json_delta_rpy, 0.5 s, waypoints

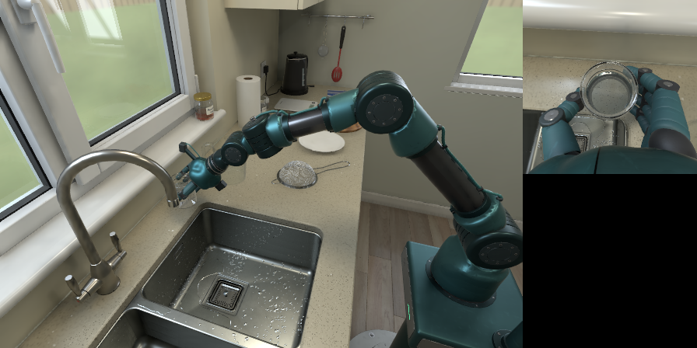R 851 74 980, 73 7 -68, 9 -100 0, 66, tips 0 -43 144, 35 27 147, 12 40 147, -12 41 147, -35 36 147. Camera 402 654 1519, 26 -78 -57, -95 -32 0

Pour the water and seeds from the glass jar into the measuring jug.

{"arm": {"position": {"x": -14.4, "y": -34.7, "z": 91.8}, "rotation": {"roll": 0.0, "pitch": 0.1, "yaw": -3.9}, "grip": 0.40, "thumb": {"thumb_x": 0.0, "thumb_y": 34.0, "thumb_z": -8.0}, "index": {"index_x": 0.0, "index_y": -13.7, "index_z": -3.2}, "middle": {"middle_x": 0.0, "middle_y": -15.3, "middle_z": -2.1}, "ring": {"ring_x": 0.0, "ring_y": -14.3, "ring_z": -1.4}, "little": {"little_x": 0.0, "little_y": -15.3, "little_z": -2.4}}}
